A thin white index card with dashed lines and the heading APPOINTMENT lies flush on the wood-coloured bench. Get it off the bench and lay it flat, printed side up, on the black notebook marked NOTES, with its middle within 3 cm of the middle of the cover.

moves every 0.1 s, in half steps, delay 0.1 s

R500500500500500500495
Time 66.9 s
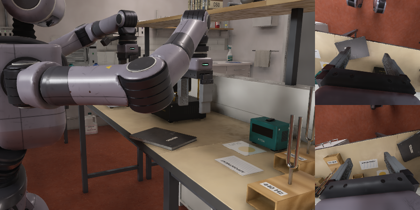C511 R524541440499600499458500591094e496518383 L475534524500600500458500591094e426491574

R511504504500510502500e500494502
R526510510501528506500e504484511
R542518517504546510505e507476519
R555526525506558511500e509474527
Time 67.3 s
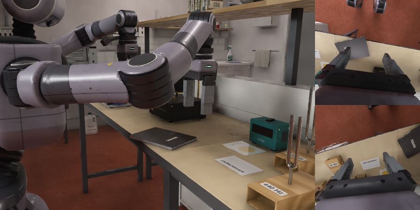C511 R529544442494600501476498597089e497515385 L475534524500600500458500591094e426491574

R564532527506564513500e515486540
R568538531504568513500
R568546531504570513500
R563552525504568513500
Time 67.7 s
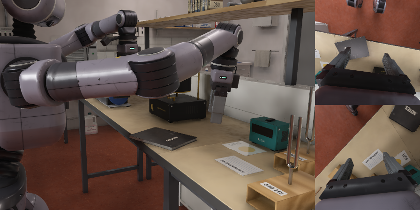C511 R543551449486599509525495597089e500514395 L475534524500600500458500591094e426491574

R557560524506568513500
R553566525506570513500
R545568523506568513500
R536570518504566513500
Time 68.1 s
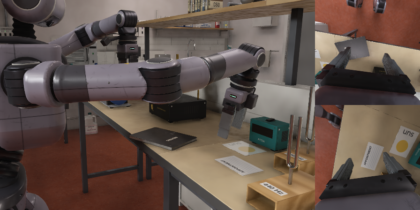C511 R554564454483596521569496572089e503520405 L475534524500600500458500591094e426491574

R527566514504558511500
R518556511503548508500
R511536506503532506500
R504516501
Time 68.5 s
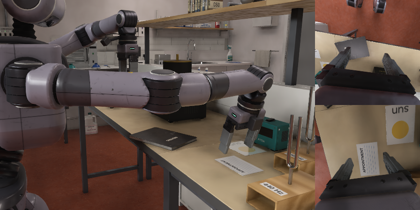C511 R558576457485595528590501544089e503526408 L475534524500600500458500591094e426491574

hold
hold
hold
R500512498
R499524496
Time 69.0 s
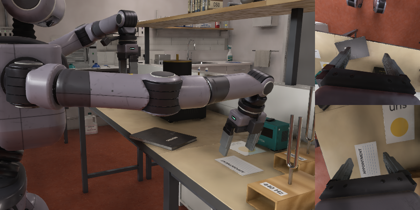C511 R558576457485595529590501543089e503526407 L475534524500600500458500591094e426491574

R499530496500502500500
R500530498
R500526498
R500520500
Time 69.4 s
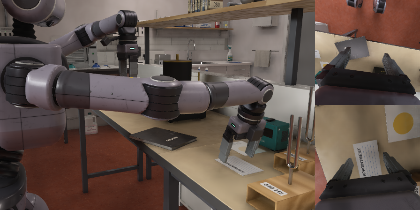C511 R558583456485595529591501542089e503529407 L475534524500600500458500591094e426491574

R500516500
R500512502
R500506500
hold
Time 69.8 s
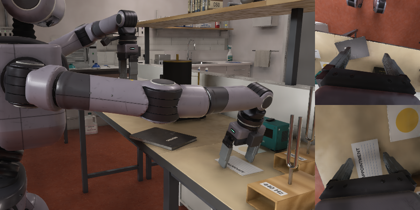C511 R558585456486595529591501542089e503530407 L475534524500600500458500591094e426491574

hold
R500506500500500500484
hold
hold
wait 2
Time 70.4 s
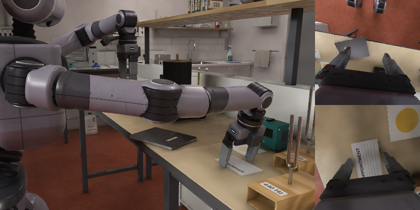C511 R558585456486595529591500542075e503530407 L475534524500600500458500591094e426491574

hold
R498500500
R498492500500500500497
R498480502
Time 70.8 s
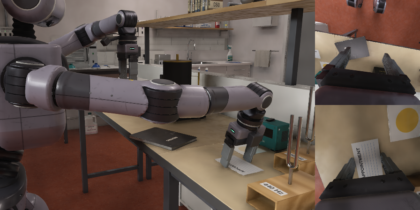C511 R558585456486595529591501542075e503530406 L475534524500600500458500591094e426491574

R498470502
R495466505
R493464507
R493470507
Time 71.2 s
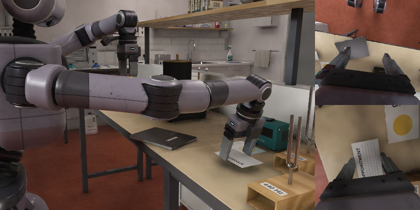C511 R557578457486595529591500542075e503527405 L475534524500600500458500591094e426491574

R495486505
hold
hold
R483498519500496500500
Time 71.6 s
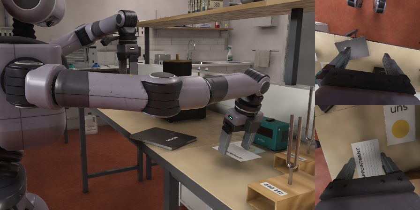C511 R556576458486595529591501542075e503526405 L475534524500600500458500591094e426491574

R461494541500494500500
R443492567500492500500
R431490581500490500500
R424492589500488500500
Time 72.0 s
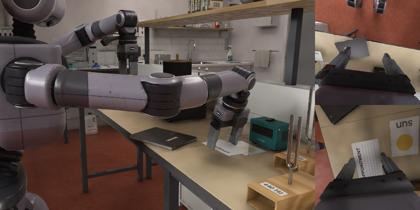C511 R543574473484595528588500548075e503527405 L475534524500600500458500591094e426491574

R422494589500488500500
R420496589500486502500e505494540
R422498589500486502500
R423496591500484500500
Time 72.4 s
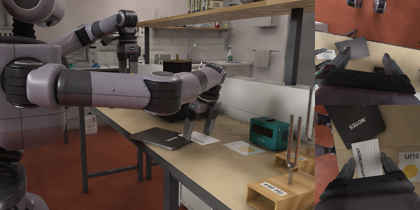C511 R529573489482595526583501556075e503526413 L475534524500600500458500591094e426491574

R422498589500482500500
R427500584500482500500
R434506575502482500500
R442510563502482500500
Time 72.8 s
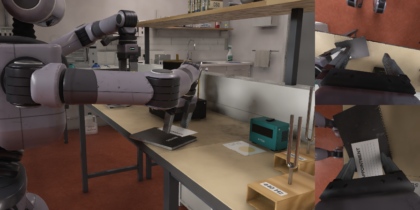C511 R511574508478595523574500567075e503526426 L475534524500600500458500591094e426491574

R451516553500482500500
R463524541500486500500
R473530529500488502500
R486530515
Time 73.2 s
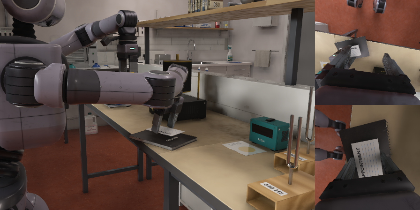C511 R504578516476595521567501574075e501529435 L475534524500600500458500591094e426491574

R495524505
R498514500
hold
hold
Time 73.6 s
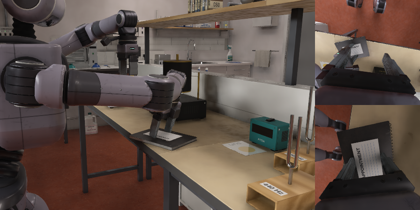C511 R503582517475595521567501575075e500530435 L475534524500600500458500591094e426491574

hold
R500500500500500498505
R500498500500500498512
hold
hold
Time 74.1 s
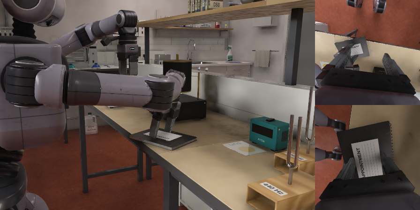C511 R503582517476595521567500575075e500530435 L475534524500600500458500591094e426491574

hold
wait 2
R502498500
R502484500
R504464497500500500507
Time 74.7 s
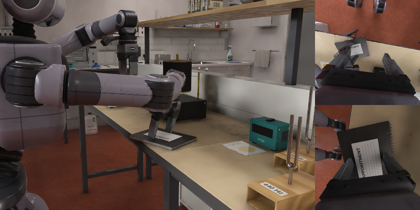C511 R504581516476595521567501575087e500530435 L475534524500600500458500591094e426491574

R508440490
R515422483
R528416473
R538420465
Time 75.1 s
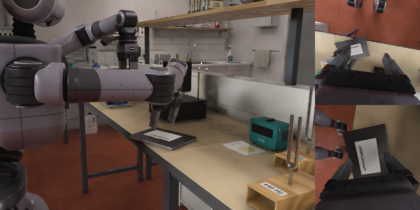C511 R506568514476595521567500575094e501522433 L475534524500600500458500591094e426491574

R544440462
R537464467
R523484480
hold
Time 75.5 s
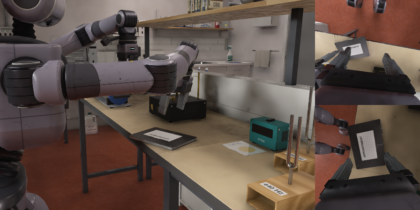C511 R515556506476595521567500575094e502518429 L475534524500600500458500591094e426491574

hold
hold
hold
hold
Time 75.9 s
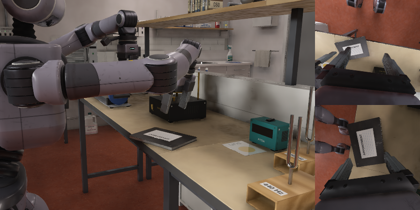C511 R515556506476595521567501575094e502518429 L475534524500600500458500591094e426491574

hold
hold
hold
hold
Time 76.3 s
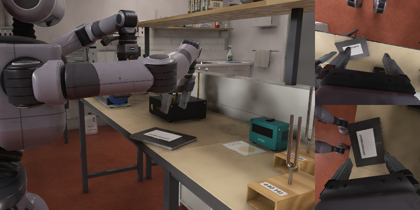C511 R515556506476595521567501575094e502518429 L475534524500600500458500591094e426491574

done
